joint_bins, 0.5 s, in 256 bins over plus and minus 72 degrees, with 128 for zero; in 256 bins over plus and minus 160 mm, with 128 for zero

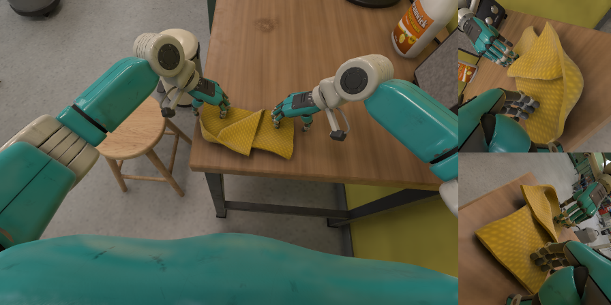R joints 51 41 -57 90 78 -65 -46, 357 -100 17, 0 -10 -100, 18 98 -10, 43, tips 10 5 82, 14 57 82, 2 58 83, -8 57 80, -18 58 72. L joints 48 26 -46 80 69 -75 -53, 376 70 15, 2 10 -99, -10 99 10, 42, tips 10 -5 82, 14 -57 83, 3 -58 82, -8 -57 80, -18 -58 72. Torso joints 308. Camera 107 5 415, 41 3 -91, 8 -100 0

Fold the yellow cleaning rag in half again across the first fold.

126 132 129 131 128 129 132 153 128 128 128 128 127 129 128 127 127 128 128 128 128 128 128 128 128 128 128 128 128 128 166 128 128 128 128 127 128 127 129 129 128 128 128 128 128 128 128
